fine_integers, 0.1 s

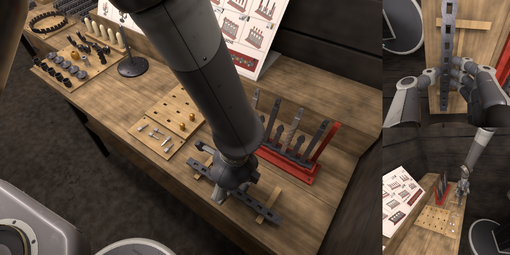R 443 -238 53, 5 -1 -100, 98 -19 5, 20, tips 0 -24 176, 30 20 178, 0 19 178, -30 19 178. Base. Camera 170 -303 668, 52 33 -79, 47 -88 -6
44325,-23758,5282,23864,19763,484,2022,0,-2411,17551,3034,1951,17784,0,1942,17787,-3035,1931,17766,0,0,0

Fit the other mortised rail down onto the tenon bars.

44610,-23907,9572,23870,19766,461,530,0,-239,16685,3034,847,17405,0,758,17384,-3034,747,17364,9,2,0
